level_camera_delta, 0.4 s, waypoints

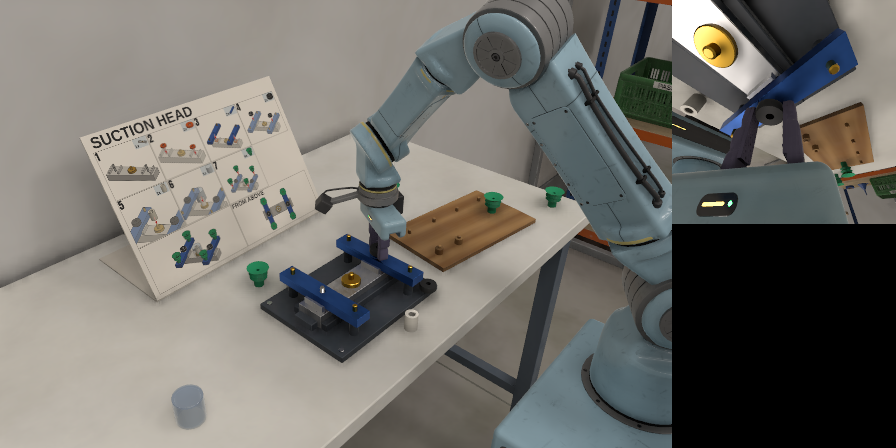R 69 600 902, 0 100 0, -32 0 95, 29. Base. Camera 1535, 0 53 85, 100 0 0

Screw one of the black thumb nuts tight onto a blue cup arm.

R513501496500611500492 B500500500
